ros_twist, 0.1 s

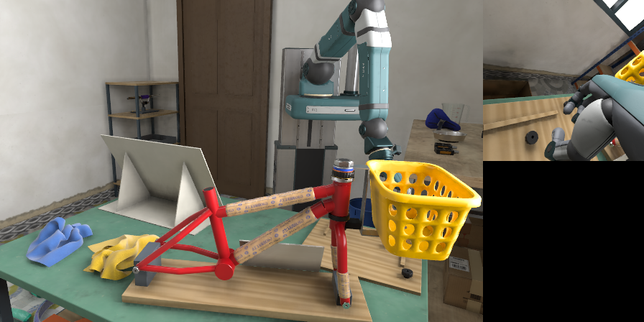R 551 120 863, -1 0 -100, 98 20 -1, 15, tips 17 26 106, 17 68 108, 6 44 74. Base. Camera 1439 -322 1234, -97 2 -26, 2 100 2

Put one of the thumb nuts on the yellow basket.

twist: {linear: {x: 0.001, y: -0.008, z: -0.114}, angular: {x: 0.00, y: 0.00, z: 0.00}}
gripper: {position: 0.015}
thumb: {thumb_x: 0.000, thumb_y: 0.000, thumb_z: 0.000}
index: {index_x: 0.000, index_y: 0.000, index_z: 0.000}
middle: {middle_x: 0.000, middle_y: 0.000, middle_z: 0.000}
cmd_vel: {linear: {x: 0.000, y: 0.000}, angular: {z: 0.00}}
